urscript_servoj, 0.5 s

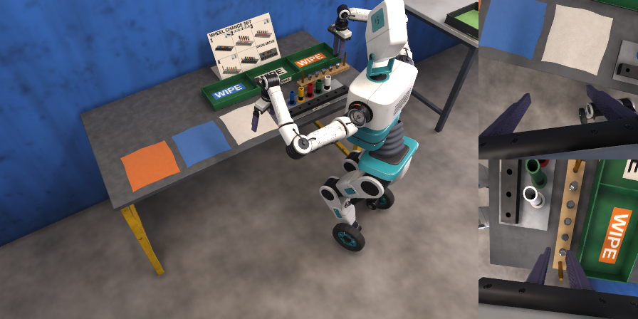R joints 112 60 -94 100 -76 103 -27, 442 -324 961, 0 0 -100, 93 -38 0, 35. L joints 120 76 -88 105 -80 107 -149, 414 410 1019, 21 0 -98, 0 -100 0, 128. Torso joints 257. Base. Camera -424 1416 2264, 47 -46 -76, -76 -64 -8
servoj([1.9589, 1.0510, -1.6339, 1.7419, -1.3297, 1.8029, -0.4727]) # right
rq_move(185) # right
servoj([2.0958, 1.3329, -1.5415, 1.8376, -1.4029, 1.8736, -2.6083]) # left
rq_move(0) # left
set_torso([0.257])
set_base([0.000, 0.000, 0.0000])

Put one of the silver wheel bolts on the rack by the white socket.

servoj([1.8821, 1.1189, -1.6862, 1.7369, -1.4142, 1.7103, -0.5649]) # right
servoj([2.0906, 1.3382, -1.5450, 1.8452, -1.4064, 1.8661, -2.6074]) # left
set_torso([0.260])
